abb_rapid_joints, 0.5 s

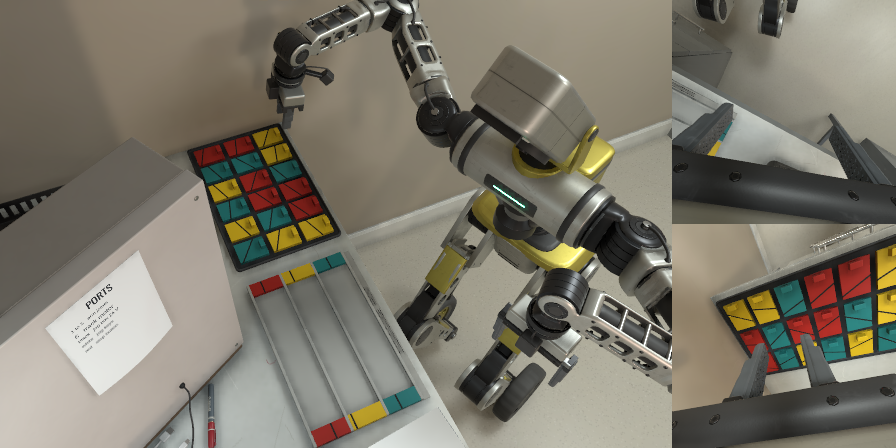R joints 57 124 -49 115 102 -90 24, 225 -538 202, 5 -16 -99, 44 89 -13, 38. L joints 102 60 -76 130 -69 104 -107, 309 209 197, 0 0 -100, 0 100 0, 110. Torso joints 295. Base. Camera 872 309 1176, -42 -44 -80, -72 69 1
T_ROB_R: MoveAbsJ [56.9,123.9,-49.0,115.3,102.2,-90.3,23.9], vmax, fine, tool0;
T_ROB_R: g_MoveTo 37.7;
T_ROB_L: MoveAbsJ [102.0,59.7,-76.1,129.8,-69.4,104.2,-106.5], vmax, fine, tool0;
T_ROB_L: g_MoveTo 110.0;
Set_torso [294.8];
Set_base [0.0,0.0,0.0];

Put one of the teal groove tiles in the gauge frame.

T_ROB_R: MoveAbsJ [74.1,121.6,-67.2,114.7,97.7,-93.4,17.8], vmax, fine, tool0;
T_ROB_L: MoveAbsJ [102.2,59.6,-76.0,129.7,-69.1,104.4,-106.5], vmax, fine, tool0;
Set_torso [292.8];
